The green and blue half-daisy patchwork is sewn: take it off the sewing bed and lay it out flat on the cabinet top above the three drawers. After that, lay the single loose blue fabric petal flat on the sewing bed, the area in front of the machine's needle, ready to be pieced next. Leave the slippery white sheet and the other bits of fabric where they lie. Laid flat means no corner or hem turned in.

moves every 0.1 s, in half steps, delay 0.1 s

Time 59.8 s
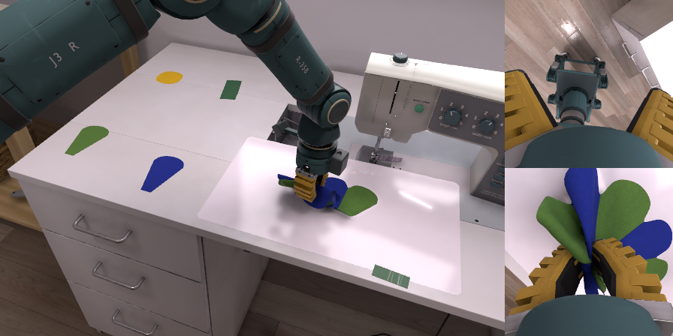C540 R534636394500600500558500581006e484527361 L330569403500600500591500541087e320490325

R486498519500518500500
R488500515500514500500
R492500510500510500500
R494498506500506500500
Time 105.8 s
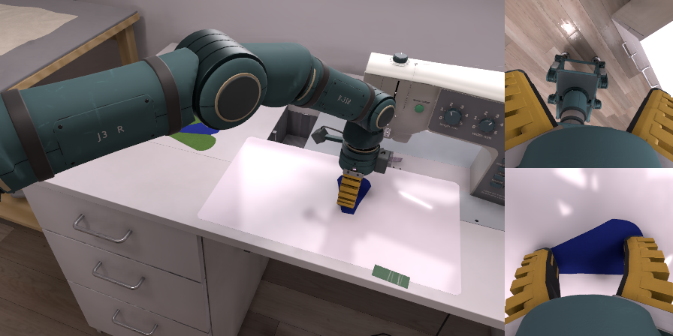C540 R557644403500600500539500592062e494559359 L330569403500600500591500541087e320490325

R499508498500500500490
R499508498500500500490
R500512500500500500507
hold
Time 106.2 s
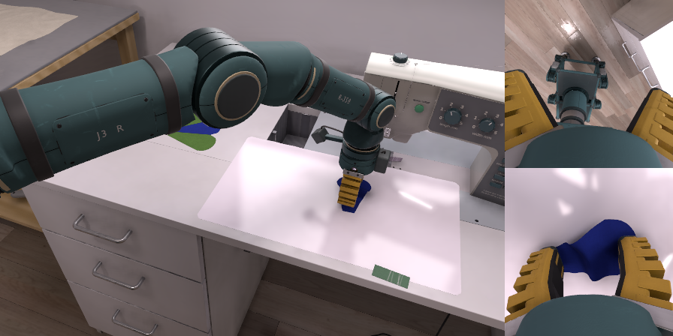C540 R557644402500600500539500592055e494559359 L330569403500600500591500541087e320490325

hold
R501512497500500500513
R504510495500500500509
R504508495
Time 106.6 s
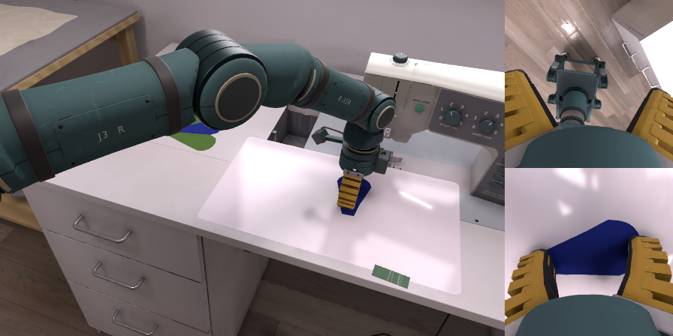C540 R557645402500600500539500592072e494559359 L330569403500600500591500541087e320490325

R505504497
R508504497500500500503
R508506497500500500507
R506502498
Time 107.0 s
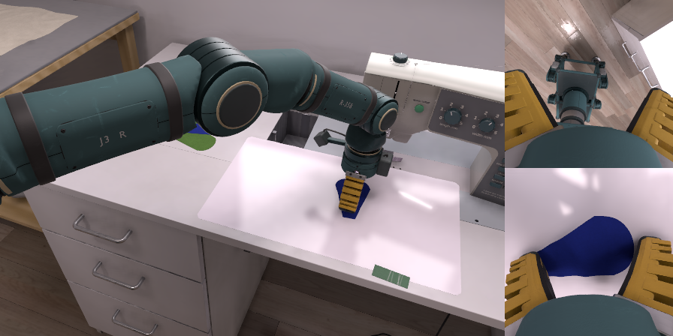C540 R558646402500600500539500592080e495561359 L330569403500600500591500541087e320490325

R506498498500500500503
R503494498
R502490499
R501480502
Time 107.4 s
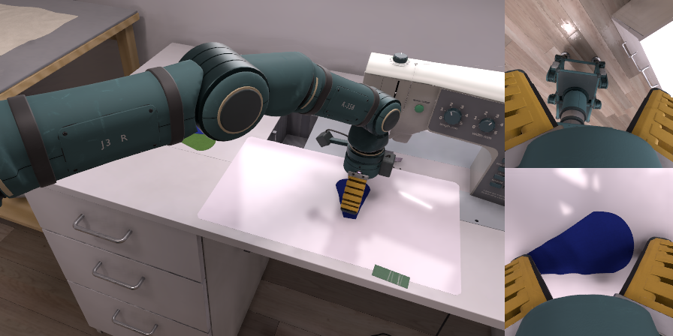C540 R559645401500600500539500592084e495563358 L330569403500600500591500541087e320490325

R498476501500500500482
R498472501
R500470500500500500472
R499472498
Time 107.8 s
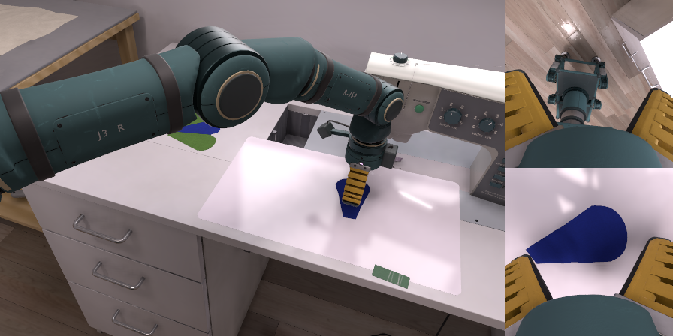C540 R559640401500600500539500592084e495558358 L330569403500600500591500541087e320490325

R499476498
R499486498
hold
R500500500
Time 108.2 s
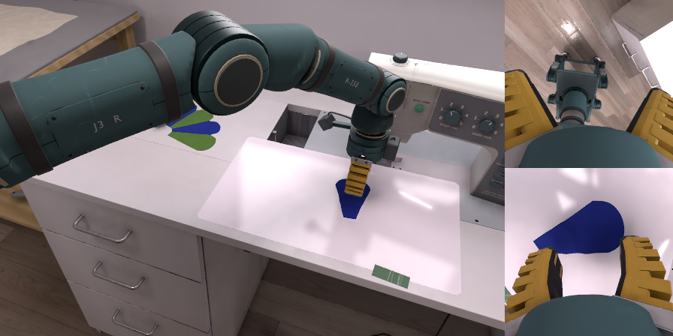C540 R559636401500600500539500592057e495553358 L330569403500600500591500541087e320490325

hold
R501500497500500500460
R499500491500500500460
R501496483500500500460
R502492467
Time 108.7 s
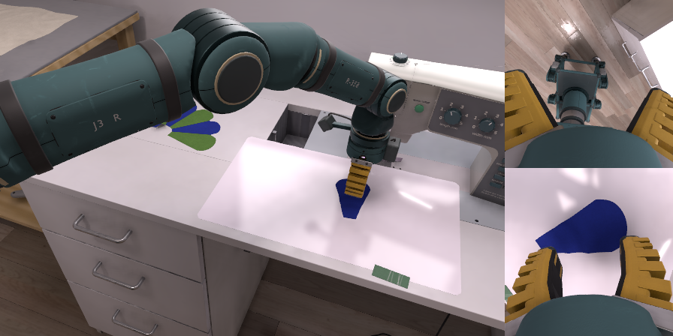C540 R559636400500600500539500592057e495553358 L330569403500600500591500541087e320490325

R503492450500500500460
R504490437500500500468
R506486429500502500500
R507486426
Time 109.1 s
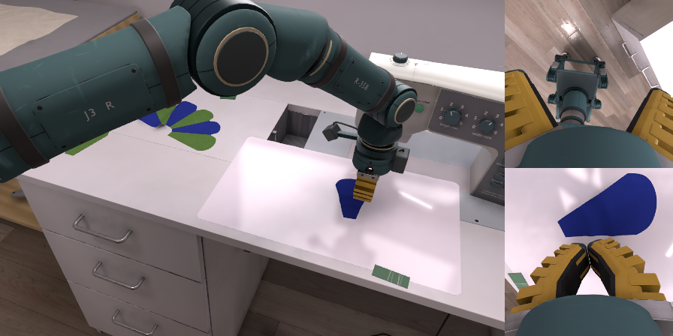C540 R560633387500600500540500592000e496541351 L330569403500600500591500541087e320490325

R506488422501502502500
R506490425501502502500
R508494428500502500500
R508498432
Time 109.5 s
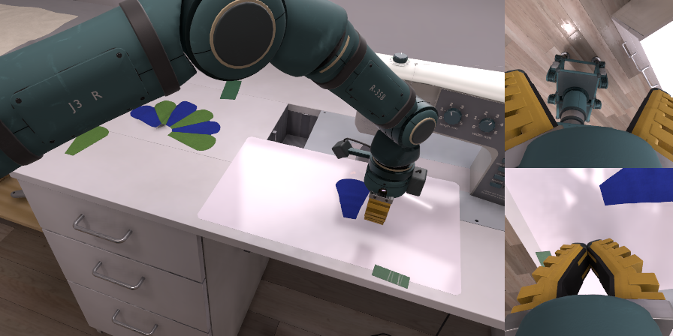C540 R561631371500600500541500591000e498533343 L330569403500600500591500541087e320490325

R509502434500502500500
R509506444500502500500
R508510450498502501500
R508514457
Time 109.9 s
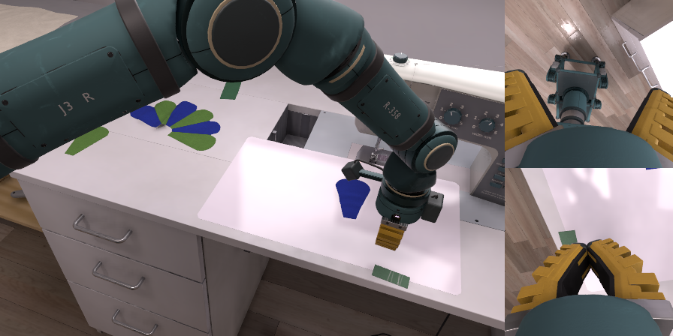C540 R563632359500600500542500591000e499531338 L330569403500600500591500541087e320490325

R506514465500502500500
R504514473
R506512480
R505510485
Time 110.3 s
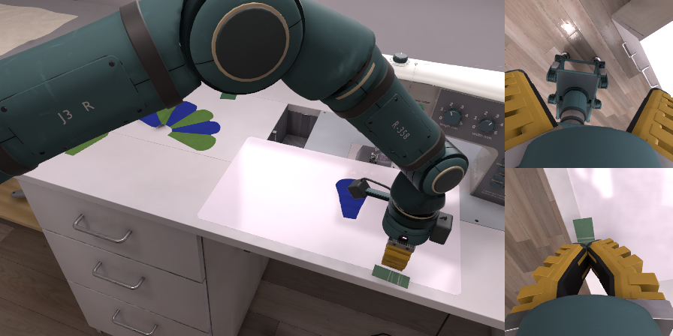C540 R564635351500600500543500590000e501533333 L330569403500600500591500541087e320490325

R503506493500502500500
R501502497
hold
hold
R498504501
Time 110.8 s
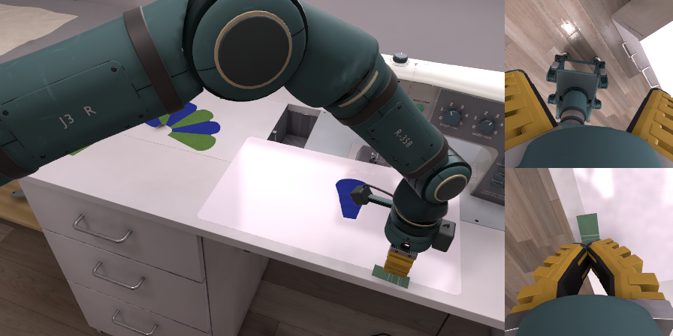C540 R564636350500600500544500590000e501533333 L330569403500600500591500541087e320490325

R498508501
R498514501
R500518500
R500522500
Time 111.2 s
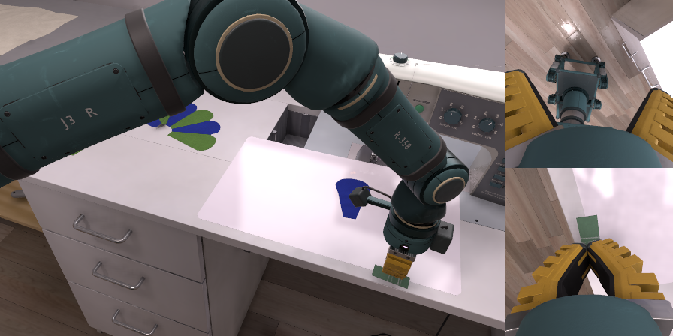C540 R564637350500600500544500590000e502534333 L330569403500600500591500541087e320490325

R502520499
R501518502
R500516500
R500514500
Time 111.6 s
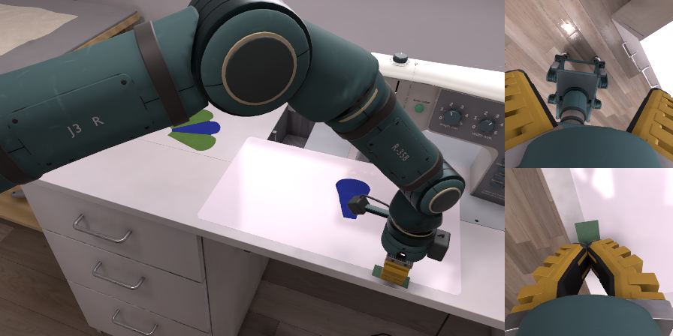C540 R564642350500600500544500590000e503538333 L330569403500600500591500541087e320490325

R502512499
R500510500
R500508500
hold
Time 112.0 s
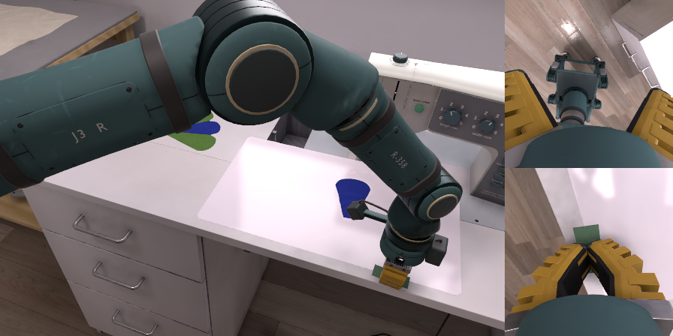C540 R564644350500600500544500590000e503540333 L330569403500600500591500541087e320490325

hold
hold
R499506503
R499506506
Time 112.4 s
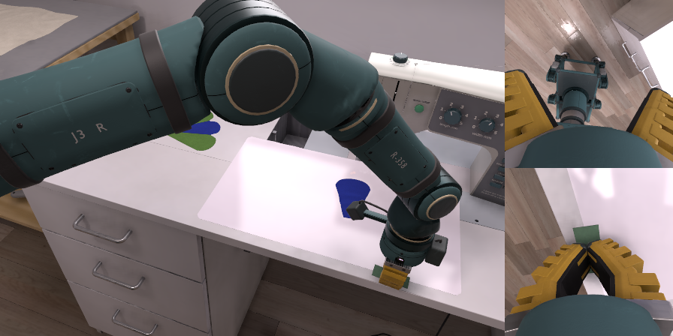C540 R564644350500600500544500590000e503540333 L330569403500600500591500541087e320490325

R498506508500502500500
R498506511500506500500
R496506512500508500500
R497506514500512500500
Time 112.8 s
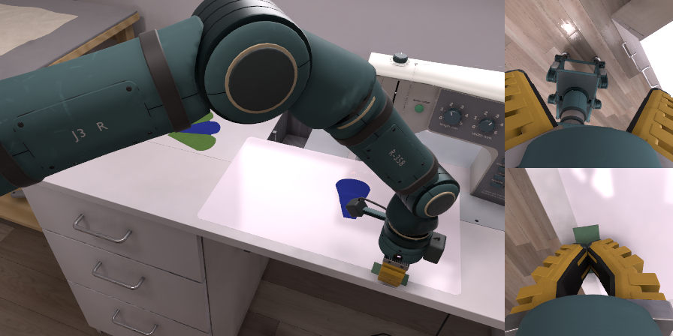C540 R564644352501600500547499588000e503540335 L330569403500600500591500541087e320490325

R497506514499516503500
R497506514499520503500
R495506515500524500500
R495506515500526500500
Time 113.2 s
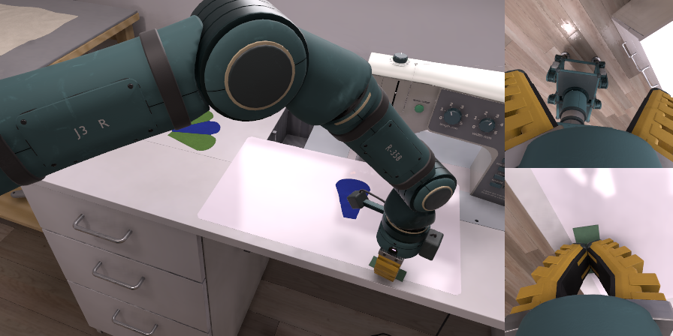C540 R564644355500600500557500582000e502541336 L330569403500600500591500541087e320490325

R496506512500528500500
R498504511500528500500
R497504509500524500500
R499504506500518500500
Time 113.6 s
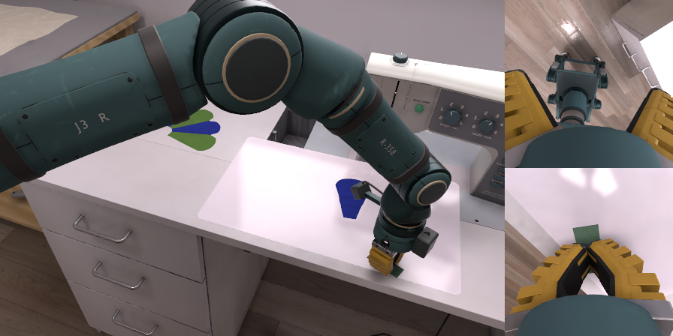C540 R563644357501600500574500567000e501541339 L330569403500600500591500541087e320490325

R499504506501512502500
hold
R498504501500502500500
hold
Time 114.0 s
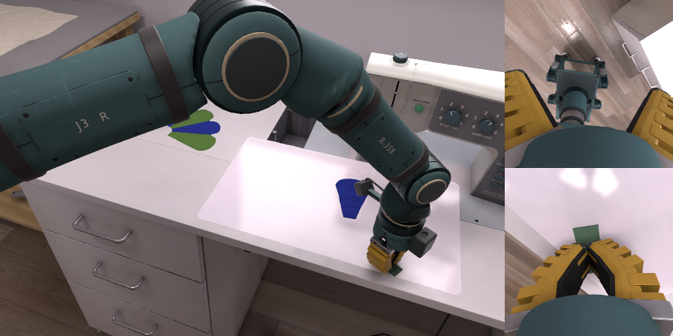C540 R563644358500600500577500563000e501541340 L330569403500600500591500541087e320490325

hold
R499504503498504501500
R499504503498510501500e498506511
R499504503500516500500
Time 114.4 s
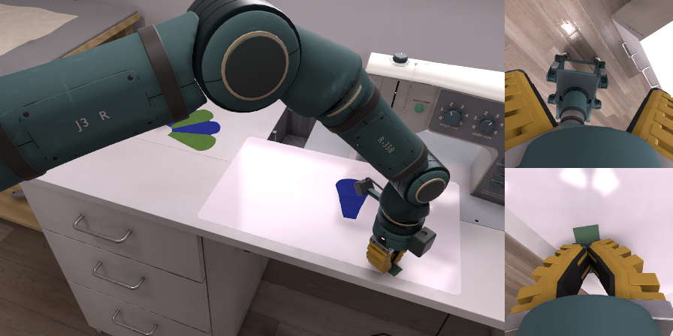C540 R563644358500600500580500561000e501541341 L330569403500600500591500541087e320490325

R499504503500522500500
R499504503500528500500
R498504504500534500500
R498504504500536500500
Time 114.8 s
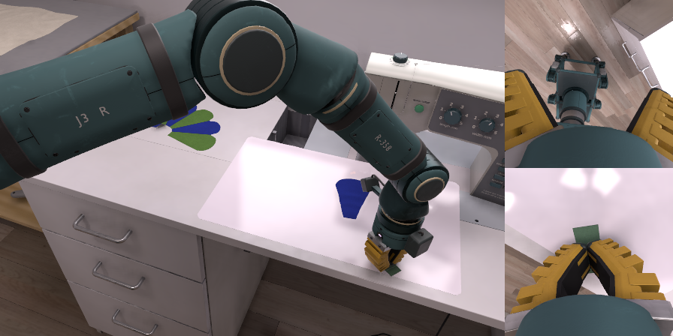C540 R563644359500600500590500544000e500541343 L330569403500600500591500541087e320490325

R499504503500536500500
R499504503500534500500
R499504503500534500500
R499504503501536502500
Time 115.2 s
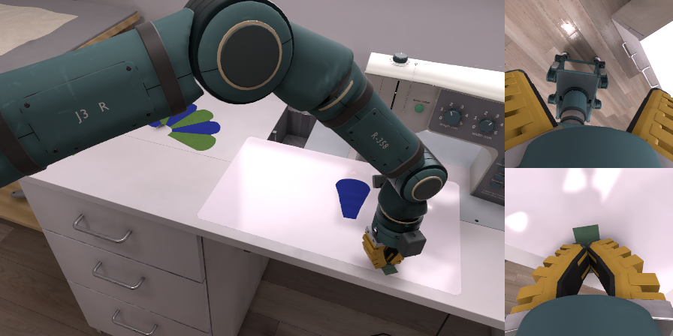C540 R563644359500600500598500522000e500541344 L330569403500600500591500541087e320490325

R499504503501536502500
R499504503500536500500
R498504504500534500500
R497504502500534500500
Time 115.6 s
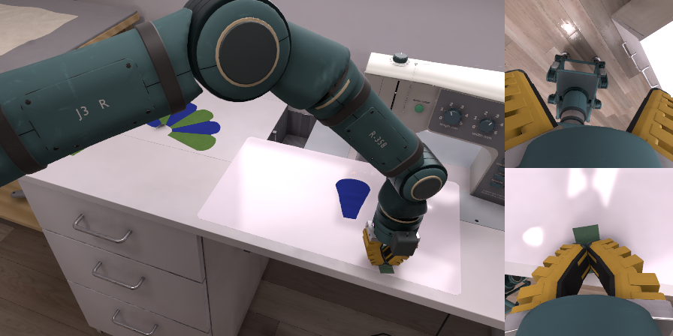C540 R563644360500600500600500493000e499542346 L330569403500600500591500541087e320490325

R497504502500536500500
R498504504500536500500
R498504504498536501500
R499504503499536503500
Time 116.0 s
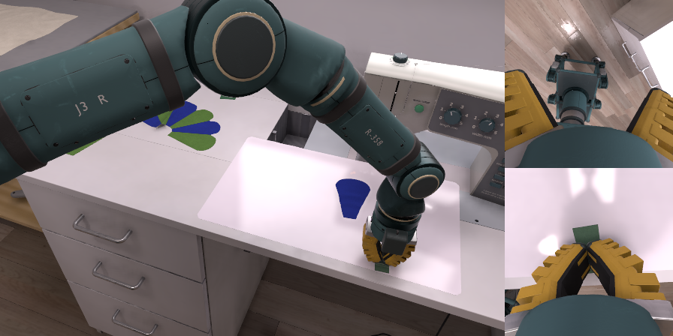C540 R563644360501600500595500470000e498542347 L330569403500600500591500541087e320490325

R499504503500534500500
R499504503500534500500
R498504501500536500500
R498504501500536500500
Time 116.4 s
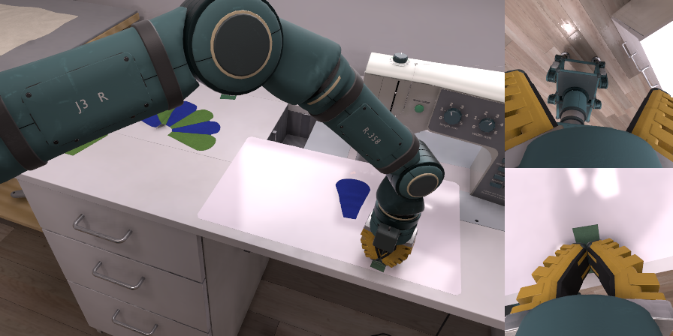C540 R563644361500600500583500444000e497543350 L330569403500600500591500541087e320490325

R499504498500534500500
R500504500500534500500
R498504501500536500500
R498504501500536500500
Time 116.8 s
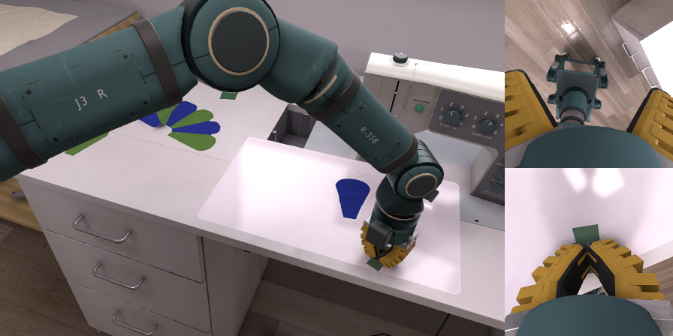C540 R563644361500600500568500427000e497543351 L330569403500600500591500541087e320490325

R498504501501536502500
R500504500501536502500
R500504500500534500500
R498504501500530500500
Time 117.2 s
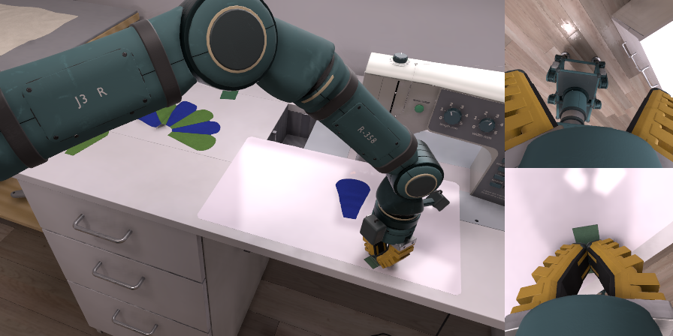C540 R563644361500600500544500410000e496544352 L330569403500600500591500541087e320490325

R499504498500526500500
R499504498500520500500
R499504498500514500500
hold
